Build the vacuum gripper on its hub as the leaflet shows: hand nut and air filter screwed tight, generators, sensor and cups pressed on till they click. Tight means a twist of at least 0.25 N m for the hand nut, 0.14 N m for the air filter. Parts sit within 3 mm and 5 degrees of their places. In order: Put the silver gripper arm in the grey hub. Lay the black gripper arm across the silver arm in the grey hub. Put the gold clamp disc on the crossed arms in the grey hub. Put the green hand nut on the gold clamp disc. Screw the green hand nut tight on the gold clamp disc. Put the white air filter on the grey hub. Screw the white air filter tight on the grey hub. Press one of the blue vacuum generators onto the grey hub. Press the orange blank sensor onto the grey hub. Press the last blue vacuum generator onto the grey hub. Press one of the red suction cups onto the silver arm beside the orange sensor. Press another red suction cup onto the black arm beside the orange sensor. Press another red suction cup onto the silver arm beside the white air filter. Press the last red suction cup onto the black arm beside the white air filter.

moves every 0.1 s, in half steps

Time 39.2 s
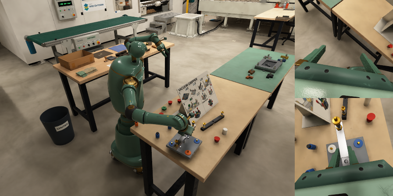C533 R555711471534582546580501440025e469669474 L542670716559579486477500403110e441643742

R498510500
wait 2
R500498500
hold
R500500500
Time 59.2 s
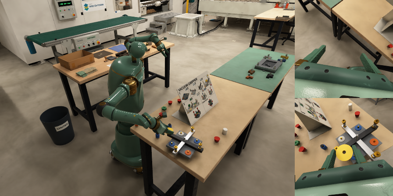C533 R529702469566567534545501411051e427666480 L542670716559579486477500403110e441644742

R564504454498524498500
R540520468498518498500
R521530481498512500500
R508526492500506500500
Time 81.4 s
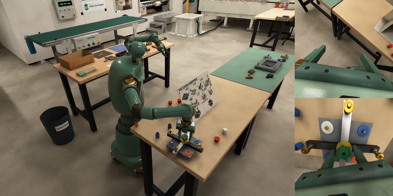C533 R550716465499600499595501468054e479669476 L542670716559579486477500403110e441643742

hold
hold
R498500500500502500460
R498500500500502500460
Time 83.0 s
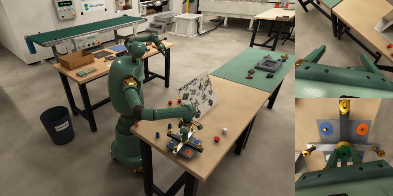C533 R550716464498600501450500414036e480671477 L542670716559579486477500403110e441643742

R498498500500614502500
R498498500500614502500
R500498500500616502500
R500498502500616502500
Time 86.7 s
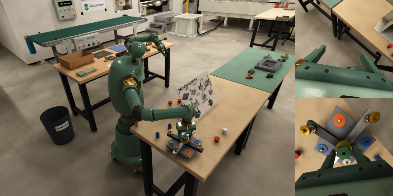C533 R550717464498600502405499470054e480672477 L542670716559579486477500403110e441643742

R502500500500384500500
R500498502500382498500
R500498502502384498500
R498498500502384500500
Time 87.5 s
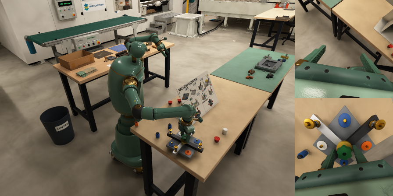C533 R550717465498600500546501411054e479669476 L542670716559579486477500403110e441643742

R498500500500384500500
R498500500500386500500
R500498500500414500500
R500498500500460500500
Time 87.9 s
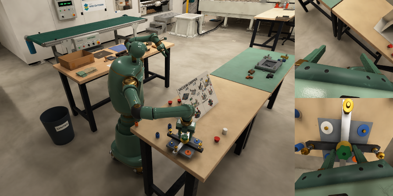C533 R550717465499600499595501470054e479668476 L542670716559579486477500403110e441643742

hold
hold
R498500500500502500460
R498500500500500500460
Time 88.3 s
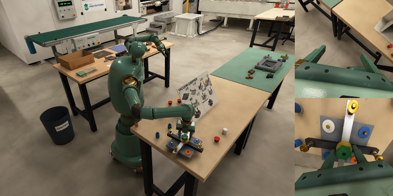C533 R550717465499600499597501474054e479668476 L542670716559579486477500403110e441643742

R498498500500500500460
R498498500502500500464
R498498500502512500500
R500498500500554500500
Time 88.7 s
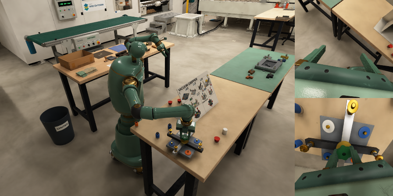C533 R550717465499600499596501471036e479668476 L542670716559579486477500403110e441643742

R500498500500594500500
R500498500500612500500
R498498500500616502500
R498498500500616502500
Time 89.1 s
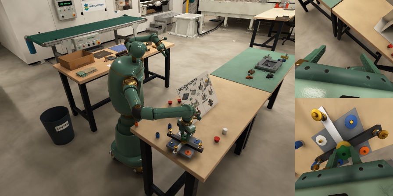C533 R550717464498600500549501413036e479670476 L542670716559579486477500403110e441643742

R498498500500616502500
R498498500500614502500
R498498502500616502500
R498498502500614502500
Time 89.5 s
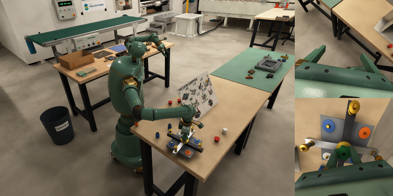C533 R550717464498600501465500406036e480671476 L542670716559579486477500403110e441643742

R498498502502616502500
R498498502502616502500
R498498502500616502500
R498498502500614502500
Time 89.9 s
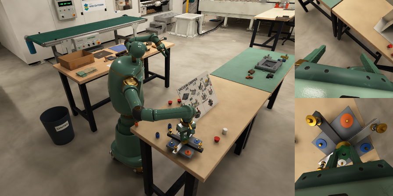C533 R550717464499600502406499466036e480672477 L542670716559579486477500403110e441643742

R498498502500614502500
R498498502500614502500
R498498502502616502500
R500498502502616502500
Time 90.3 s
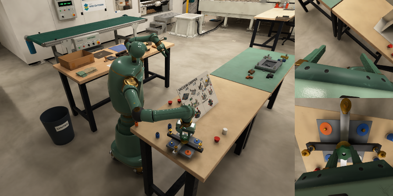C533 R549717464500600502413499549036e479674476 L542670716559579486477500403110e441643742

R500498502500614502500
R500498502500614502500
R500498502500616502500
R500498502500616502500
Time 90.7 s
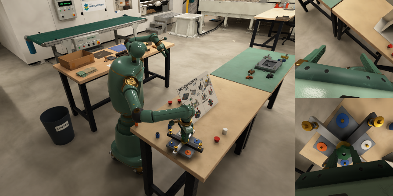C533 R549717464501600501480499598036e479676477 L541670716559579486477500403110e441643742

R500498502500616500500
R500498502500616500500
R500498502500604500500
R500498500500562500500
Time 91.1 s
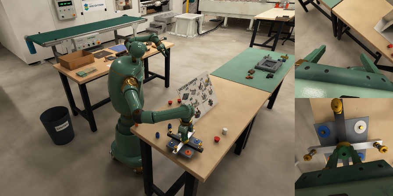C533 R549717465500600500559500581036e480679477 L542670716559579486477500403110e441643742

R500498500500522500500
hold
hold
R500498500500498500518
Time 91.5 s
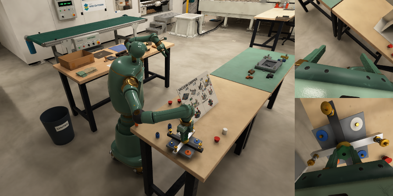C533 R549717465500600500567500574036e480679477 L542670716559579486477500403110e441643742

hold
hold
hold
R500500500500490500500
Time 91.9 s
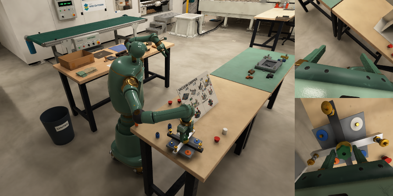C533 R549717464500600500566500575054e480679477 L542670716559579486477500403110e441643742

R500500500500448500500
R498500500500406500500
R498500498500386500500
R498498498502384500500
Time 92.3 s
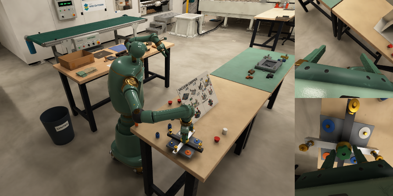C533 R549717464500600501514499599054e479677477 L542670716559579486477500403110e441643742

R500498500502384500500
R500500500500382498500
R500500500500382498500
R500498500500384500500
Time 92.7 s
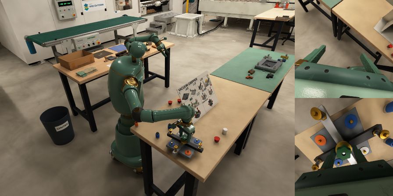C533 R549717464500600502433498574054e479675477 L542670716559579486477500403110e441643742

R500498500500384500500
R500500500500384498500
R500498498500384498500
R500498500500384500500
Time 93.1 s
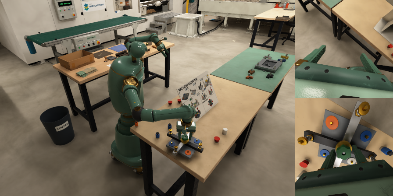C533 R550717464499600502400499496054e480673477 L542670716559579486477500403110e441643742

R500500502500384500500
R500500502502384498500
R500498500502382498500
R500498500500384498500
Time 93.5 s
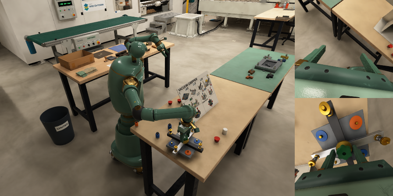C533 R550717464498600502438500421054e480671477 L542670716559579486477500403110e441643742

R500498500500382500500
R498498500500384500500
R498500500500384498500
R498500500500384498500
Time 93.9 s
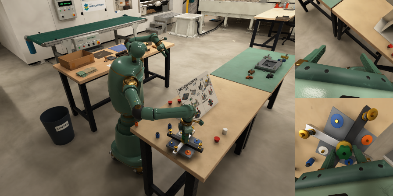C533 R550717464497600500521501402054e480670476 L542670716559579486477500403110e441643742

R500498502500384500500
R500498502500384500500
R498500500502384500500
R498500500502394500500
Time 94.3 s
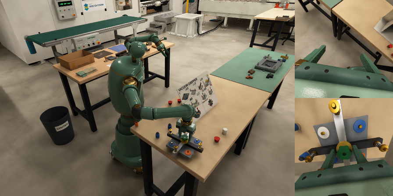C533 R550717465498600499588501453054e479669476 L542670716559579486477500403110e441643742

R498500500500436498500
R500498500500478498500
hold
hold
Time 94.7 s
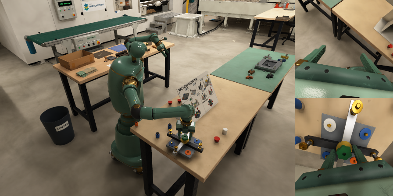C533 R550717465499600499598500480054e478669476 L542670716559579486477500403110e441643742

R500500500500500500460
R498500500500500500460
R498498500500500500460
hold
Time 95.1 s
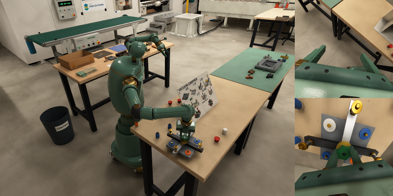C533 R550717465499600499598500480036e478669476 L542670716559579486477500403110e441643742

R498498500500512502500
R498498500500550502500
R498498500500590500500
R498500500500608502500
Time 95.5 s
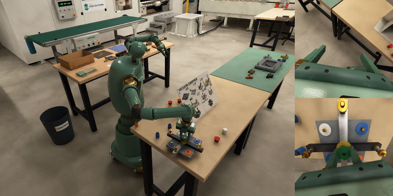C533 R550717465499600499585501448036e479669476 L542670716559579486477500403110e441643742

R498498500500610502500
R498498500500610502500
R498498500500610502500
R498498500500610502500
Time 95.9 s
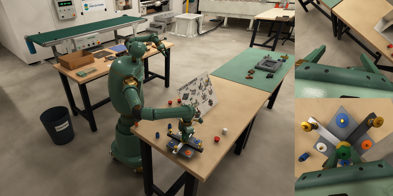C533 R550717464498600500520500402036e480670476 L542670716559579486477500403110e441643742

R498498502500610502500
R498498502502610502500
R498498502502610502500
R498498502500610502500
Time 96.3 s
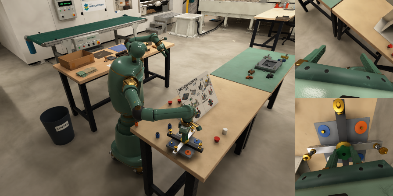C533 R550717464498600501442500419036e480672477 L542670716559579486477500403110e441643742

R498498502500612502500
R498498502500610502500
R498498502500610502500
R498498502502610502500
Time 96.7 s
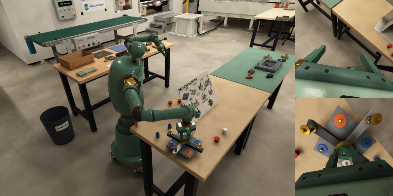C533 R550717464499600502401499488036e480673477 L542670716559579486477500403110e441643742

R498498502502610502500
R498498502500610502500
R498498502500610502500
R498498502500610502500e498502500
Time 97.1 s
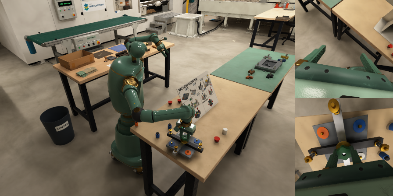C533 R549717464500600502424499565036e479675477 L542670716559579486477500403110e441643742

R500498502500610502500
R500498502502610502500
R500498502502610502500
R500498502502610502500
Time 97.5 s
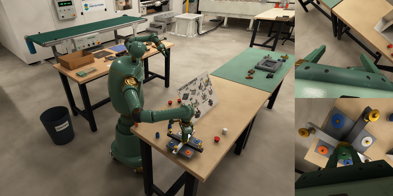C533 R549717464501600501496499600036e479676477 L542670716559579486477500403110e441643742

R500498502500606500500
R500498502500588500500
R500498500500572500500
R500498500500564500500
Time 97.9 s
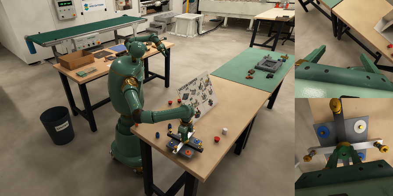C533 R549718465501600500559499581036e479678477 L542670716559579486477500403110e441643742

R500498500500546500500
R500498500500522500500
hold
hold
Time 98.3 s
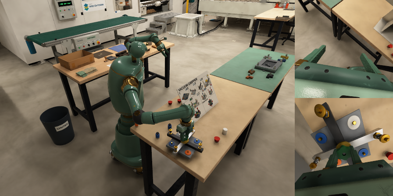C533 R549718465501600500575500566036e480680478 L542670716559579486477500403110e441643742

R498498500500498500518
hold
hold
hold
hold
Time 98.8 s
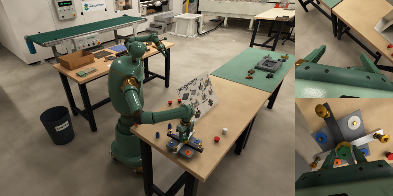C533 R549717465501600500575500567054e480680478 L542670716559579486477500403110e441643742

R500500500500472500500
R500500500500426500500
R500500498500396500500
R500500498500390500500
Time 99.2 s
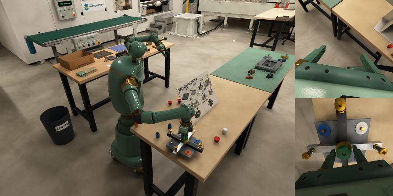C533 R549718464501600501537499593054e479679477 L542670716559579486477500403110e441643742

R500500498500388500500
R500498500500388500500
R498498500502388500500
R500498500502388498500
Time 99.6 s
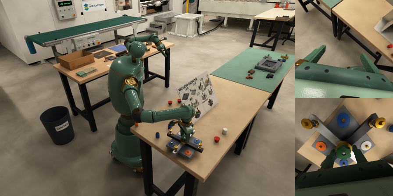C533 R549718464500600502456498590054e479676477 L542670716559579486477500403110e441643742

R500500500500388498500
R500500500500388500500
R500498500500388500500
R500498500500388498500
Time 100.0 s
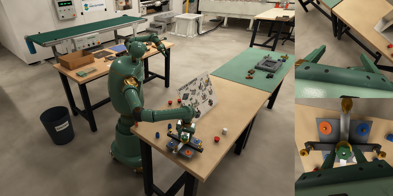C533 R550718464499600503404498527054e480674477 L542670716559579486477500403110e441643742

R500500500500388498500
R500500500500388500500
R500498500500388500500
R500498502500388498500
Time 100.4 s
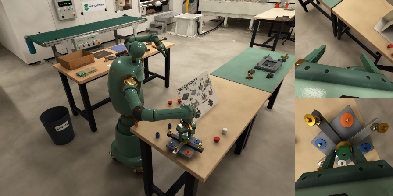C533 R550718464497600502416499446054e480672477 L542670716559579486477500403110e441643742

R500498502500390498500
R500500500500390500500
R500500500502388500500
R498500500502388498500
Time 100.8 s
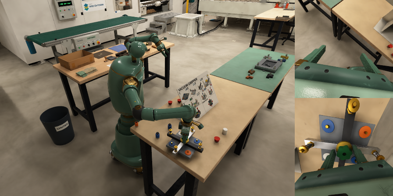C533 R550718465497600501483500401054e480671477 L542670716559579486477500403110e441643742

R498498500500418498500
R498498500500462500500
hold
hold
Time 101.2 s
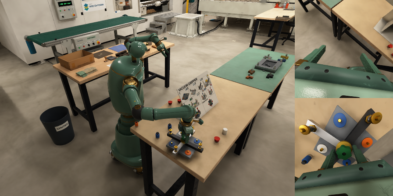C533 R550718464497600500521501402054e480670476 L542670716559579486477500403110e441643742

R500500500500502500460
R500500500500500500460
R500498500500500500460
R498498502500500500490
R498498502500500500490
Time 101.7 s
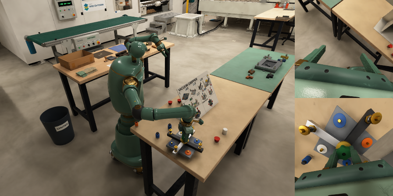C533 R550718464497600500521501402036e480670476 L542670716559579486477500403110e441643742

R498498502500532500490
R500498502500578500500
R500498500500610500500
R500498500500620500500
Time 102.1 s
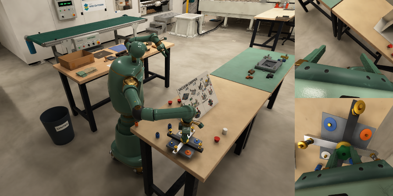C533 R550718464498600501473500404036e480671477 L542670716559579486477500403110e441643742

R498498500500620502500
R498498500500618502500
R498498500500618502500
R498498500500620502500
